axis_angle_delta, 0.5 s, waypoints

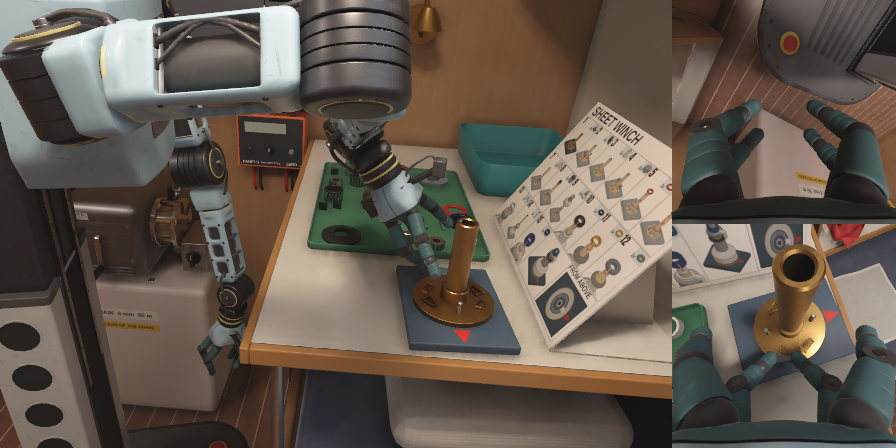R 509 -144 973, 55 -29 -78, -47 -88 0, 112, tips 19 -80 124, 19 80 124, -19 14 133, -19 -15 133. L 159 202 462, -20 2 -98, -90 -40 18, 46, tips 19 31 131, 19 -31 131, -19 -31 131, -19 31 131. Base. Camera 228 -750 1358, 18 86 -47, 98 -18 5

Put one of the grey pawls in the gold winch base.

right position: -0.2 -0.3 -2.6; rotation: -0.02 -0.03 -1.00 8.0; thumb: 0.0 0.0 0.0; index: 0.0 0.0 0.0; middle: 0.0 -1.0 -0.3; ring: 0.0 1.0 -0.3
left position: 0.0 0.0 0.0; gripper: 4.7; thumb: 0.0 0.0 0.0; index: 0.0 0.0 0.1; middle: 0.0 0.0 0.1; ring: 0.0 0.0 0.1
base: 0.0 0.0 0.0
